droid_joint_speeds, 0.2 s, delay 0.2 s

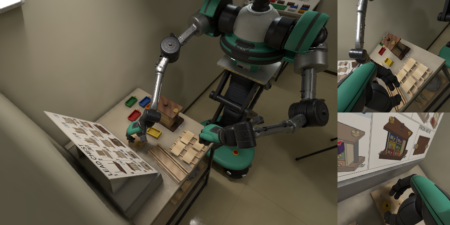R joints 83 13 -112 43 -119 69 -77, 660 -209 854, 1 1 -100, 55 -83 0, 35, tips 15 22 124, 24 72 125, 7 72 125, -10 41 66, -21 39 60. L joints 59 30 -36 78 85 -96 -69, 527 135 1019, 9 -1 -100, 21 98 0, 13, tips 15 -33 124, 24 -61 125, 7 -61 125, -10 -40 66, -21 -39 60. Torso joints 315. Base. Camera 862 297 1672, -41 -48 -78, -67 74 -9

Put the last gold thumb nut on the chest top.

[-0.04, -0.04, 0.00, -0.11, 0.01, -0.03, -0.07, 0.63, 0.000, 0.000, 0.000, 0.000, 0.000, 0.000, 0.000, 0.000, 0.000, 0.000, 0.000, 0.000, 0.000, 0.000, 0.000, 0.00, 0.00, 0.00, 0.00, 0.00, 0.00, 0.00, 0.86, 0.000, 0.000, 0.000, 0.000, 0.000, 0.000, 0.000, 0.000, 0.000, 0.000, 0.000, 0.000, 0.000, 0.000, 0.000, 0.000, 0.000, 0.000, 0.00]
